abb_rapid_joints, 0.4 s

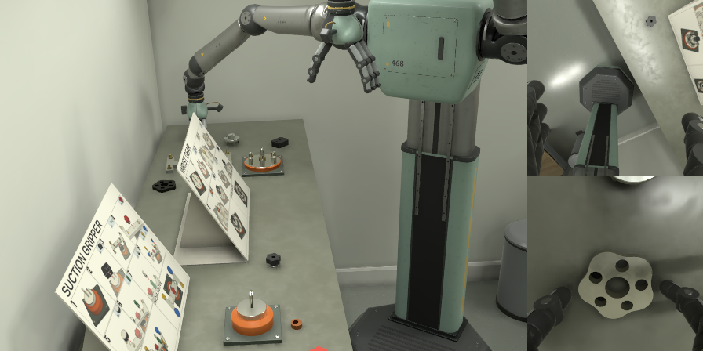R joints 65 99 -138 47 -24 44 29, 37 -862 22, 0 1 -100, 80 60 1, 85, tips 0 -52 145, 23 103 129, 0 51 147, -23 103 129. L joints 148 -4 -121 85 -59 60 -91, 482 -55 451, 0 0 -100, 0 -100 0, 126, tips 0 76 145, 23 -74 147, 0 -74 147, -23 -74 147. Torso joints 820. Base. Camera 1690 545 826, -75 -51 -41, -55 84 -5
T_ROB_R: MoveAbsJ [65.2,98.6,-138.2,47.3,-24.2,44.3,28.9], vmax, fine, tool0;
T_ROB_R: g_MoveTo 85.0;
T_ROB_R: Set_thumb [0.0,-52.0,144.8];
T_ROB_R: Set_index [23.0,102.6,129.1];
T_ROB_R: Set_middle [0.0,50.7,146.9];
T_ROB_R: Set_ring [-23.0,103.0,128.6];
T_ROB_L: MoveAbsJ [147.6,-3.6,-121.5,85.2,-59.3,60.1,-90.9], vmax, fine, tool0;
T_ROB_L: g_MoveTo 126.1;
T_ROB_L: Set_thumb [0.0,75.7,144.9];
T_ROB_L: Set_index [23.0,-74.1,146.5];
T_ROB_L: Set_middle [0.0,-74.1,146.5];
T_ROB_L: Set_ring [-23.0,-74.1,146.5];
Set_torso [820.3];
Set_base [0.0,0.0,0.0];

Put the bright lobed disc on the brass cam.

T_ROB_R: MoveAbsJ [68.2,97.3,-144.8,46.6,-18.9,44.9,33.2], vmax, fine, tool0;
T_ROB_R: g_MoveTo 69.8;
T_ROB_R: Set_thumb [0.0,-42.9,144.8];
T_ROB_R: Set_index [23.0,103.5,129.1];
T_ROB_R: Set_middle [0.0,43.1,146.6];
T_ROB_R: Set_ring [-23.0,103.1,129.5];
T_ROB_L: MoveAbsJ [147.6,-3.8,-121.5,85.0,-59.3,60.2,-90.9], vmax, fine, tool0;
